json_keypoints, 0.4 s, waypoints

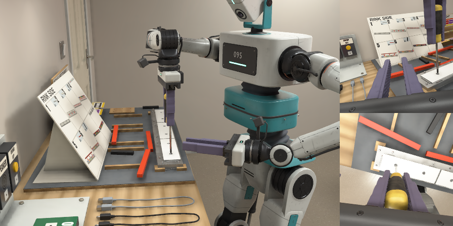R 449 53 155, 0 0 -100, -24 -97 0, 29. L 466 213 130, 69 -72 0, -72 -69 0, 24. Base. Camera 972 1128 531, -42 -86 -28, -90 44 -1
{"right": {"points": [449.0, 52.9, 275.4, 454.8, 76.5, 155.4, 443.0, 29.2, 155.4]}, "left": {"points": [382.3, 299.0, 130.4, 449.8, 197.4, 130.0, 481.4, 227.9, 130.0]}, "base": [0.0, 0.0, 0.000]}

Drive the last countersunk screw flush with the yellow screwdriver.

{"right": {"points": [448.8, 56.8, 276.2, 438.9, 73.1, 156.2, 458.7, 39.8, 156.3]}, "left": {"points": [382.2, 299.1, 130.2, 449.7, 197.4, 129.9, 481.3, 227.9, 129.9]}, "base": [0.0, 0.1, 0.000]}
